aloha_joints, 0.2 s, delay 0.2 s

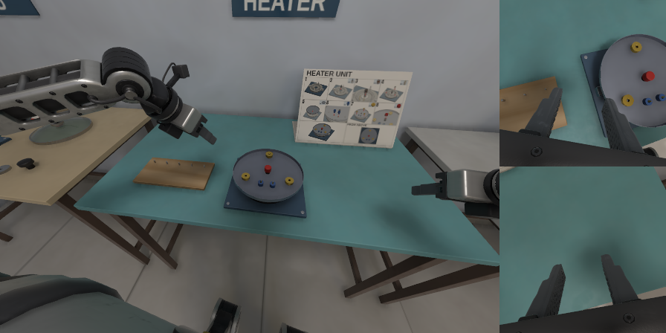R joints 59 77 -57 128 -119 71 48, 450 -299 955, 57 4 -82, 7 -100 0, 45. L joints 90 74 -81 127 -104 70 37, 448 253 1000, 53 -17 -83, -31 -95 0, 50. Torso joints 377. Base. Head 17 44. Camera 119 24 1254, 69 21 -70, 29 -96 0
[1.572, 1.299, -1.409, 2.215, -1.819, 1.218, 0.644, 0.45, 1.021, 1.345, -0.988, 2.229, -2.074, 1.248, 0.830, 0.41, 0.377, 0.000, 0.000, 0.000, 0.293, 0.770]

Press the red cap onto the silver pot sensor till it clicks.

done
